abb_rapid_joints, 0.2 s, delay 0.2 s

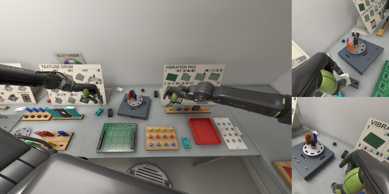R joints 91 38 -105 107 -112 35 -116, 480 -6 164, -17 38 -91, 91 42 0, 28, tips 15 17 124, 15 77 125, 6 43 74, -10 40 66, -21 39 59. L joints -20 121 -23 104 8 30 112, 391 396 166, -13 -36 -92, -95 31 2, 0, tips 15 -35 124, 16 -55 125, 7 -45 63, -10 -43 55, -22 -42 51. Torso joints 448. Base. Camera 99 22 615, 64 16 -75, 25 -97 0
T_ROB_R: MoveAbsJ [90.9,37.6,-104.6,106.6,-112.1,35.1,-115.8], vmax, fine, tool0;
T_ROB_R: g_MoveTo 27.9;
T_ROB_R: Set_thumb [15.3,17.0,124.1];
T_ROB_R: Set_index [14.8,76.6,125.5];
T_ROB_R: Set_middle [6.0,43.3,74.0];
T_ROB_R: Set_ring [-10.0,40.0,65.9];
T_ROB_R: Set_little [-20.9,38.7,59.4];
T_ROB_L: MoveAbsJ [-19.6,121.2,-23.1,103.9,7.6,29.7,111.8], vmax, fine, tool0;
T_ROB_L: g_MoveTo 0.0;
T_ROB_L: Set_thumb [15.1,-35.0,123.7];
T_ROB_L: Set_index [16.3,-54.5,124.8];
T_ROB_L: Set_middle [6.7,-44.8,62.7];
T_ROB_L: Set_ring [-10.1,-43.3,55.5];
T_ROB_L: Set_little [-21.9,-42.0,51.1];
Set_torso [448.2];
Set_base [0.0,0.0,0.0];

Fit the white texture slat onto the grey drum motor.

T_ROB_R: MoveAbsJ [90.9,37.6,-104.6,106.7,-112.1,35.1,-115.7], vmax, fine, tool0;
T_ROB_R: Set_thumb [15.2,17.1,124.1];
T_ROB_R: Set_index [15.0,76.3,124.7];
T_ROB_R: Set_middle [5.9,43.4,73.8];
T_ROB_R: Set_ring [-10.1,40.0,66.1];
T_ROB_R: Set_little [-20.7,38.8,59.4];
T_ROB_L: MoveAbsJ [-32.9,126.2,-7.2,105.7,17.2,10.4,122.9], vmax, fine, tool0;
T_ROB_L: g_MoveTo 0.5;
T_ROB_L: Set_thumb [19.2,-63.0,111.3];
T_ROB_L: Set_index [22.2,-27.4,110.3];
T_ROB_L: Set_middle [6.6,-44.8,62.5];
T_ROB_L: Set_ring [-10.3,-43.6,55.2];
T_ROB_L: Set_little [-21.3,-41.5,51.3];
